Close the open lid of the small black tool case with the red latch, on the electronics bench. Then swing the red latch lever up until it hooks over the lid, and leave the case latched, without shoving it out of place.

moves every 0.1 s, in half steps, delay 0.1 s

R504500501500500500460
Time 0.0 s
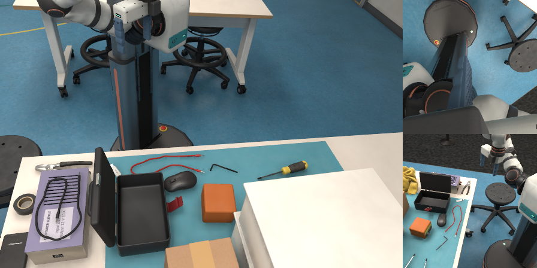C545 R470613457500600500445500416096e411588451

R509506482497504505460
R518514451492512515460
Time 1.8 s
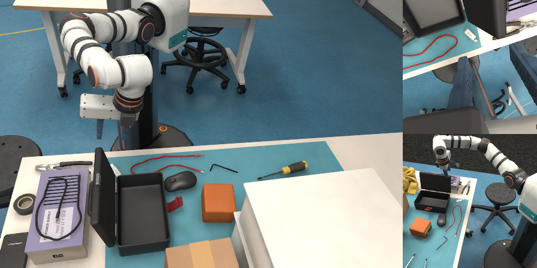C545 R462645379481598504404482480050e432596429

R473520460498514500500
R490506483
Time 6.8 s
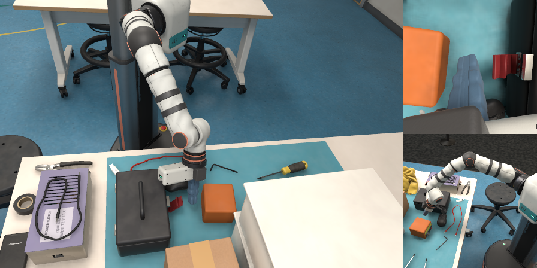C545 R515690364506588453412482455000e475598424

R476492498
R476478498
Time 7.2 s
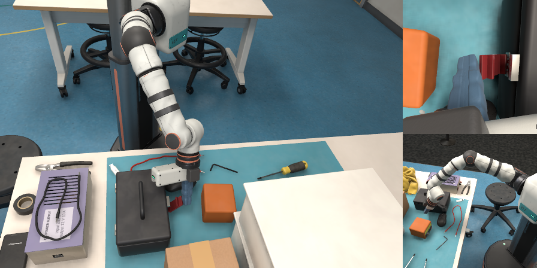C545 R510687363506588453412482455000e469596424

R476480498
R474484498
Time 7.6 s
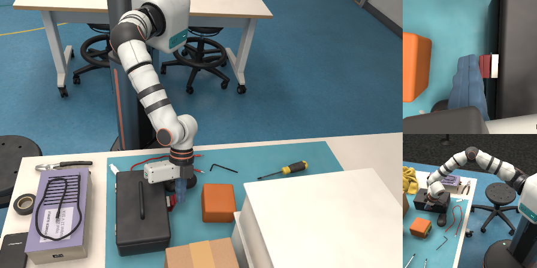C545 R505683362506588453412482455000e462595423

hold
hold
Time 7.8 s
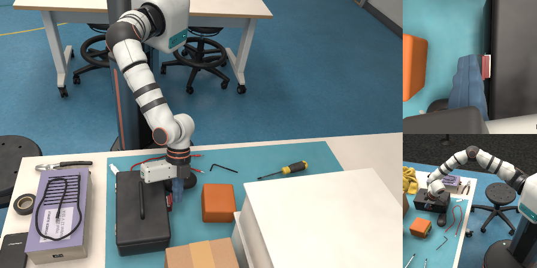C545 R504683362506588453412482455000e461595423

hold
hold
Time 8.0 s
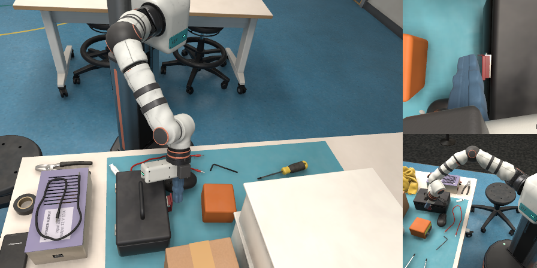C545 R504683362506588453412482456000e462595423

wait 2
R501496504
hold
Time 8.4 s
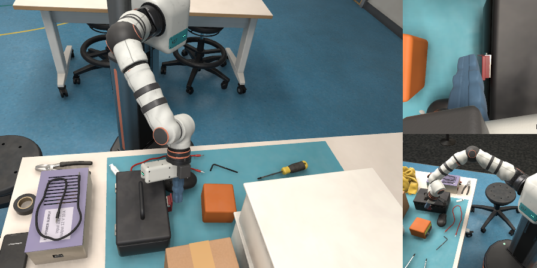C545 R505683362506588453412482456000e462595423

hold
R501496504
R517484516
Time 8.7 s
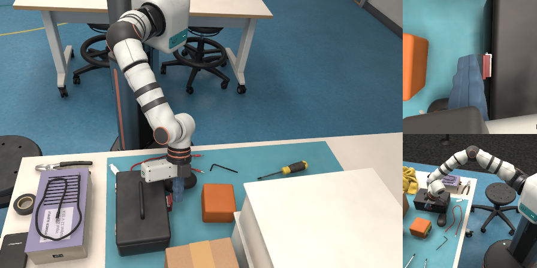C545 R505683362506588453412482456000e462595423

R528468530498500501540
R517452548500502502540
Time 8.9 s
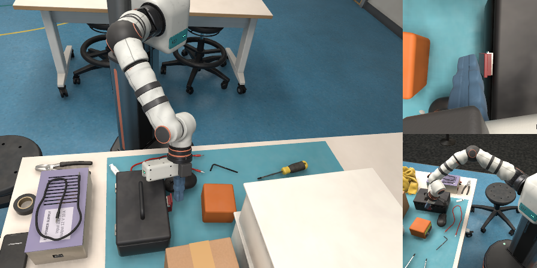C545 R507680364506588452412482456000e463592425

R497442561500500500540
R486440565500500498540
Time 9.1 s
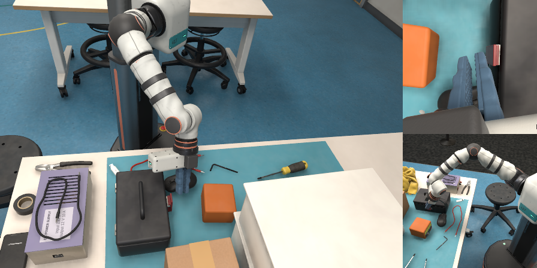C545 R508675370505588452412481456035e459587427

R485442562500500500540
R488448557502500500540
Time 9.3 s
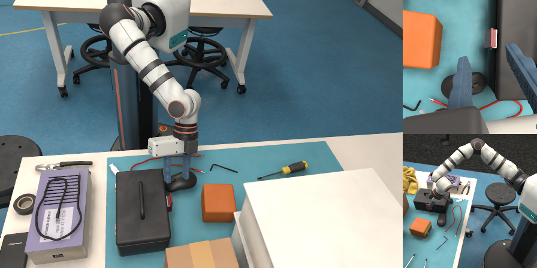C545 R506668377506587451412481456069e452584429

R489456551
R492476531
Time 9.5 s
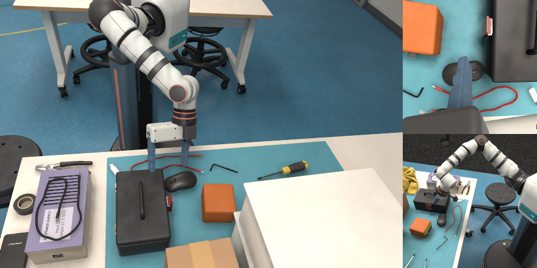C545 R505662383506587452412481456096e447583431

R497494512
hold
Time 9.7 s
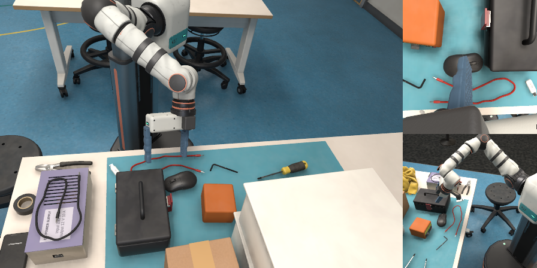C545 R504660385506587452412481456096e446583431

hold
hold
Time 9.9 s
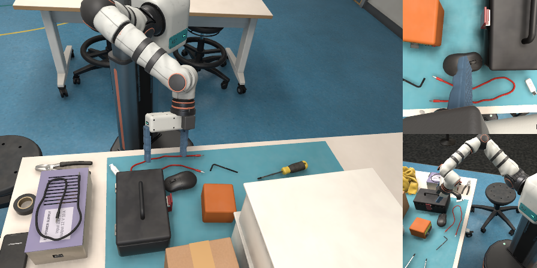C545 R504660385505588452412482456096e446583431

hold
hold
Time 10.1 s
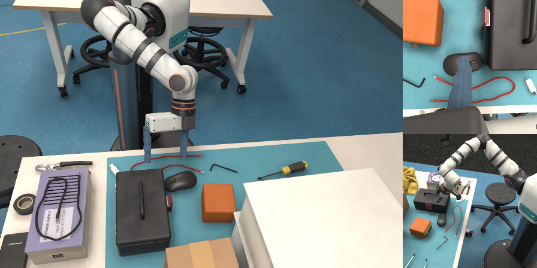C545 R504660385505588452412482456096e446583431

hold
hold
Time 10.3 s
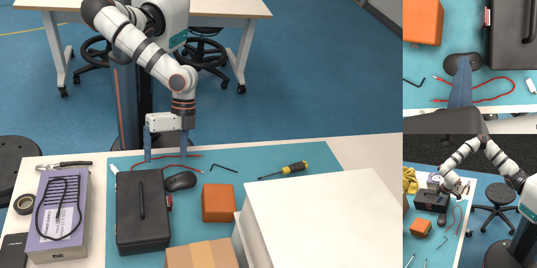C545 R504660385505588452412482456096e446583431

R501498502
hold
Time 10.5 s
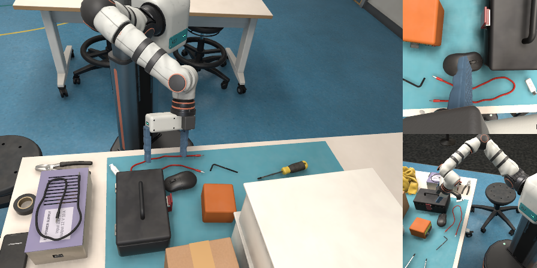C545 R504660385505588452412482456096e446583431

hold
hold
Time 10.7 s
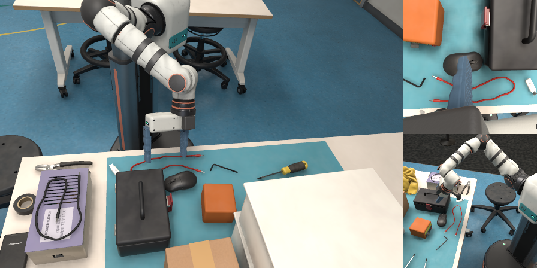C545 R504660385505588452412482456096e446583431

done
